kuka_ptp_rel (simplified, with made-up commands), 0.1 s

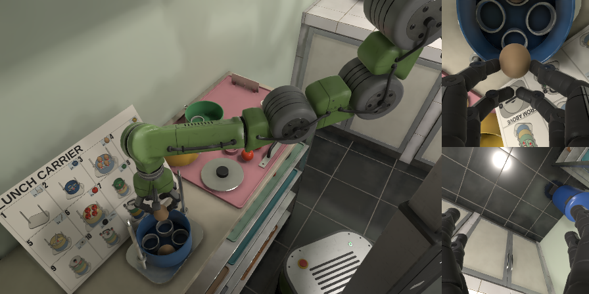R joints 32 -23 73 60 124 143 27, 408 -397 201, 0 0 -100, 42 91 0, 126, tips 18 -74 147, 18 74 147, -18 74 147, -18 -74 147. L joints 79 6 55 30 149 112 -35, 199 673 120, 9 -2 -100, 18 98 0, 30, tips 18 22 147, 18 -24 148, -18 -9 143, -18 8 143. Torso joints 848. Base. Camera -333 711 859, 64 -26 -72, -37 -93 0

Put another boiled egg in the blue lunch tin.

L: PTP_REL {A1 -0.03, A2 0.46, A3 -1.57, A4 0.00, A5 0.79, A6 -1.57, A7 0.73}
L: GRIP(14.9)
L: SET_thumb({thumb_x 0.0, thumb_y 1.0, thumb_z 0.2})
